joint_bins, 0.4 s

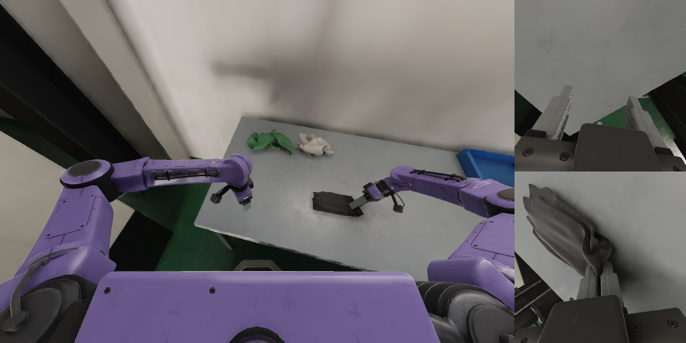R joints 92 62 34 70 -4 -76 -28, 403 -426 825, -20 58 -79, 26 -75 -61, 8. L joints 75 34 85 115 -77 -100 53, 388 60 926, 0 0 -100, -87 -49 0, 70. Torso joints 839. Base. Head 0 57. Camera 120 0 1541, 54 0 -84, 0 -100 0

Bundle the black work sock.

127 127 128 127 129 128 127 16 128 128 128 128 128 128 128 191 128 128 128 128 128 128
